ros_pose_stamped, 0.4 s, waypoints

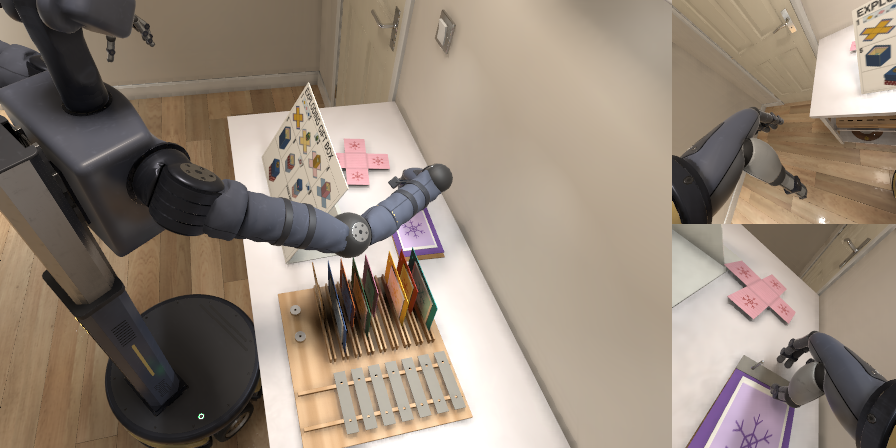R 670 -341 45, 3 3 -100, 64 77 4, 33, tips 15 22 124, 24 71 126, 6 70 125, -10 40 66, -21 39 59. L 317 374 342, 0 0 -100, -100 0 0, 96, tips 15 12 123, 21 -106 124, 4 -106 125, -13 -107 122, -28 -104 102. Base. Camera -168 -729 1002, 50 38 -78, 66 -75 6
right_pose: {position: {x: 0.6698, y: -0.3409, z: 0.0452}, orientation: {x: 0.340, y: 0.940, z: 0.019, w: 0.010}}
right_gripper: {position: 0.0335}
right_thumb: {thumb_x: 0.0148, thumb_y: 0.0224, thumb_z: 0.1244}
right_index: {index_x: 0.0241, index_y: 0.0713, index_z: 0.1257}
right_middle: {middle_x: 0.0060, middle_y: 0.0705, middle_z: 0.1252}
right_ring: {ring_x: -0.0098, ring_y: 0.0403, ring_z: 0.0658}
right_little: {little_x: -0.0212, little_y: 0.0393, little_z: 0.0587}
left_pose: {position: {x: 0.3175, y: 0.3740, z: 0.3424}, orientation: {x: 0.707, y: -0.707, z: 0.000, w: 0.000}}
left_gripper: {position: 0.0960}
left_thumb: {thumb_x: 0.0150, thumb_y: 0.0120, thumb_z: 0.1231}
left_index: {index_x: 0.0211, index_y: -0.1056, index_z: 0.1242}
left_middle: {middle_x: 0.0040, middle_y: -0.1062, middle_z: 0.1253}
left_ring: {ring_x: -0.0126, ring_y: -0.1069, ring_z: 0.1215}
left_little: {little_x: -0.0281, little_y: -0.1044, little_z: 0.1022}
base: {forward: 0.0000, left: 0.0000, turn_left: 0.000}

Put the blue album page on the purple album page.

right_pose: {position: {x: 0.6692, y: -0.3427, z: 0.0883}, orientation: {x: 0.340, y: 0.940, z: 0.019, w: 0.009}}
right_gripper: {position: 0.0338}
right_thumb: {thumb_x: 0.0145, thumb_y: 0.0225, thumb_z: 0.1244}
right_index: {index_x: 0.0240, index_y: 0.0713, index_z: 0.1257}
right_middle: {middle_x: 0.0060, middle_y: 0.0706, middle_z: 0.1252}
right_ring: {ring_x: -0.0098, ring_y: 0.0408, ring_z: 0.0654}
right_little: {little_x: -0.0212, little_y: 0.0393, little_z: 0.0597}
left_pose: {position: {x: 0.3172, y: 0.3740, z: 0.3425}, orientation: {x: 0.707, y: -0.707, z: 0.000, w: 0.000}}
base: {forward: -0.0001, left: 0.0000, turn_left: -0.001}
